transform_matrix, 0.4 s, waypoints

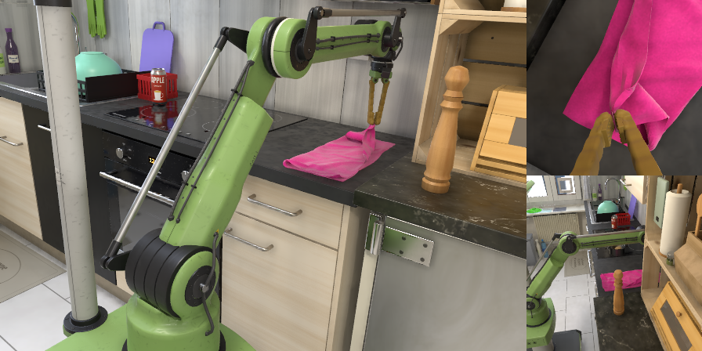R 918 -9 983, 0 0 -100, -71 71 0, 2. Camera -431 -527 1312, 76 54 -36, 59 -81 5
matrix: -0.708 -0.706 0.000 0.918 -0.706 0.708 0.000 -0.009 0.000 0.001 -1.000 0.983; gripper: 0.002

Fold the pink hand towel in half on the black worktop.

matrix: -0.708 -0.706 0.000 0.920 -0.706 0.708 0.000 -0.011 0.000 0.000 -1.000 0.980; gripper: 0.000
